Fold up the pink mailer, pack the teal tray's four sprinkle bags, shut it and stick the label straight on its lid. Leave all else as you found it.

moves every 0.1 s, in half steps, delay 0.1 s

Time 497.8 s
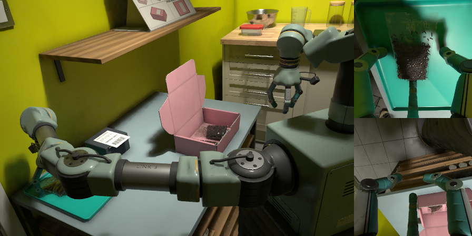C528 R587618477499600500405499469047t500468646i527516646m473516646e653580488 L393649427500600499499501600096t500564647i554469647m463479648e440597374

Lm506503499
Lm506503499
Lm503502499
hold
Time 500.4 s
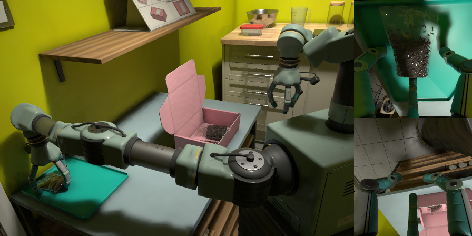C528 R587618477499600500405499469047t500468646i527516646m473516646e653580488 L391648429513599492499508600091t500564647i555469647m470482647e445594399

Lm499499500
Lt500493500i501500500m499500500
Lt500490501i494503501m499501501
Lt500490501
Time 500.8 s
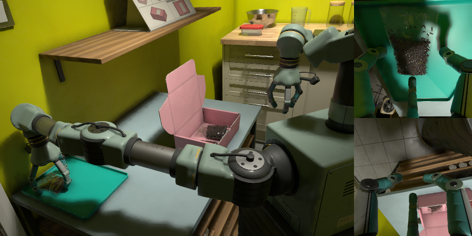C528 R587618477499600500405499469047t500468646i527516646m473516646e653580488 L391648429513599492499508600091t500562647i554469647m469481646e445594399

Lt500490500
Lt500490500
Lt500491499i497502500
Lt500493499
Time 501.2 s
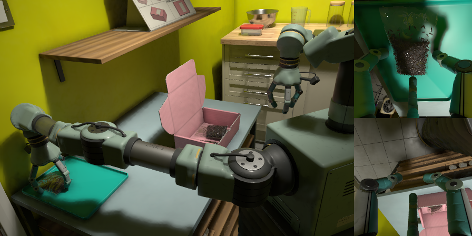C528 R587618477499600500405499469047t500468646i527516646m473516646e653580488 L391648429513599492499508600079t500547648i551470647m469481647e445594399

Lt500492499
Lt500490498
Lt500490498
hold
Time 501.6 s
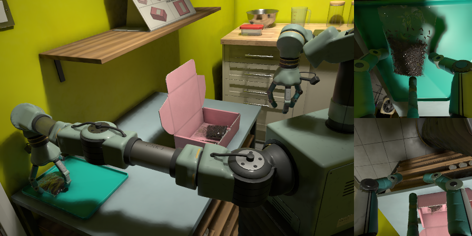C528 R587618477499600500405499469047t500468646i527516646m473516646e653580488 L391648429513599492499508600074t500541647i551470647m469481647e445594399

Lt500497500m500501500
Lt500501501
Lt500505501m501502499
hold
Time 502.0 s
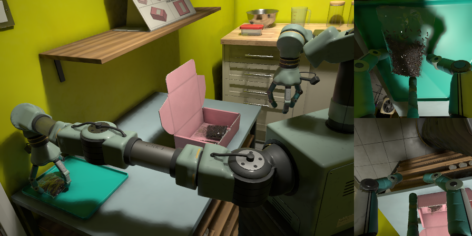C528 R587618477499600500405499469047t500468646i527516646m473516646e653580488 L391648429513599492499508600073t500538646i550469647m469482647e445594399

L508500497501500502500m501500500
L512498497502500503500i498502500
L518500498503500505500m501498501
L522500500505500508500
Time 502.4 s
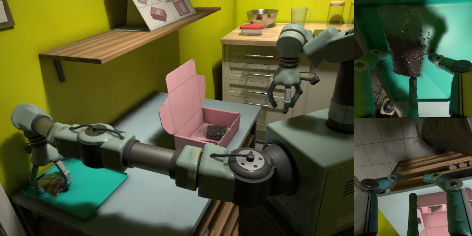C528 R587618477499600500405499469047t500468646i527516646m473516646e653580488 L391648429512599492499508600074t500542647i550471647m469482646e444594394

L523502502507500510500i497501501
L524502501508500509500m500501500
L522500500508500509500
L522500500507500507500i497501500
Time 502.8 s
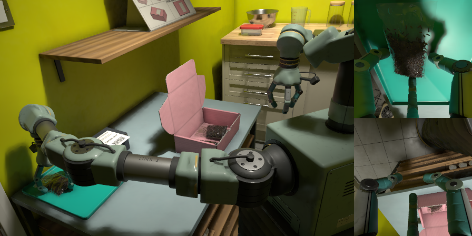C528 R587618476499600500405499469047t500468646i527516646m473516646e653580488 L394649429506600496499505600074t500542647i550471647m469481647e441596381

L519500500504500507500i497501500
L516498499503500505500
L511498498504500502500t500499500
Li498501500
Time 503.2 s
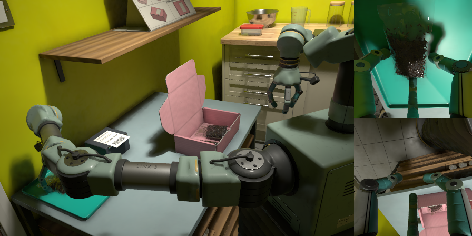C528 R587618477499600500405499469047t500468646i527516646m473516646e653580488 L397649429501600498499502600073t500542647i548472647m469482647e440597374

Li498501500m500500499
hold
hold
Lt500493500i506497500m494497501
Li504498500
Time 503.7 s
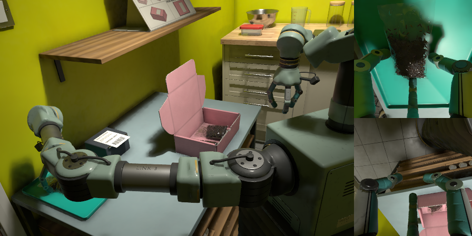C528 R587618477499600500405499469047t500468646i527516646m473516646e653580488 L397649429500600500499500600072t500542647i548472647m470482646e439597372

Li505497500m494497501
Li504498500m494497501
Lt500498500i504498500m494497501
Lm494496501
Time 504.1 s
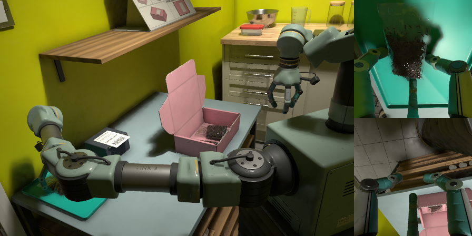C528 R587618477499600500405499469047t500468646i527516646m473516646e653580488 L397649429501600500499500600076t500535647i553469647m464479647e440597372

Lm494496500
Lm494496500
Li501500500m494496500
Li500500501m494497500
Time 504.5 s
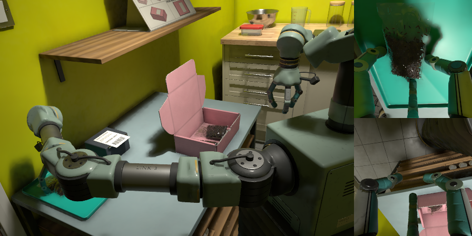C528 R587618477499600500405499469047t500468646i527516646m473516646e653580488 L397649429501600500499500600081t500534647i556468647m459476647e440597373

Li498501502m494497500
Lm493497500
Li498500501m494497499
Li501499501m491495499
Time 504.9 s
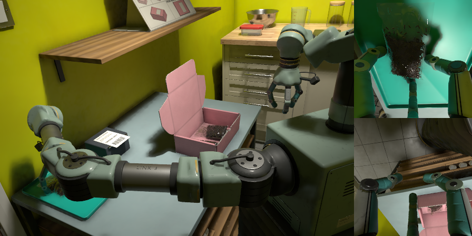C528 R587618477499600500405499469047t500468646i527516646m473516646e653580488 L397649429500600500499500600086t500534647i556468648m452472648e439597373

L503496498i503497500
Li504496500
L501496497i507495498m497498500
L502494499i509495497m497498500
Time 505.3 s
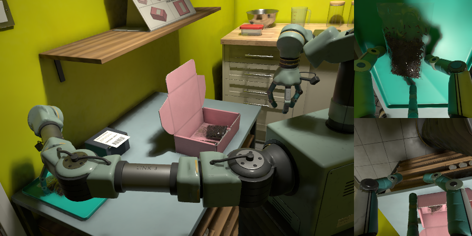C528 R587618477499600500405499469047t500468646i527516646m473516646e653580488 L398649429500600500499500600094t500534647i558466649m443468647e440597372

L506494498500498500500i508497498
L511494498500494500500i503499500m497498500
L516496499500490500500
L519496500499488498500i500500501m497498500
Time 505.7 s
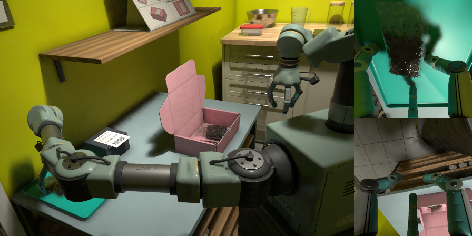C528 R587618477499600500405499469047t500468646i527516646m473516646e653580488 L398649429500600500498500600103t500533647i567461647m440466647e439597372

L520496501499488498500i502499500
L520498501501486497500i503499500m497498500
L522498500501486497500i503498499
L521498499501486497500i503498499m497498500
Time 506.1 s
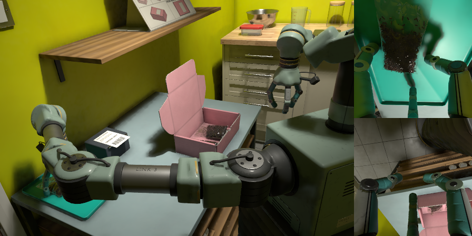C528 R587618477499600500405499469047t500468646i527516646m473516646e654580488 L401649429501600499490501599107t500533647i568461647m437464647e439597371

L521498499501486497500i504498499
L519496500499486498500
L517496501499488498500
L513496501499492498500
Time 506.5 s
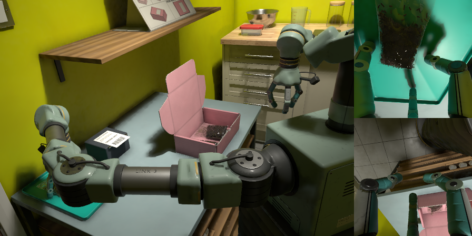C528 R587618477499600500405499469047t500468646i527516646m473516646e653580488 L404649429503600500481501598113t500533647i573458646m434462647e439598369

hold
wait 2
L502498499
hold
L502498499
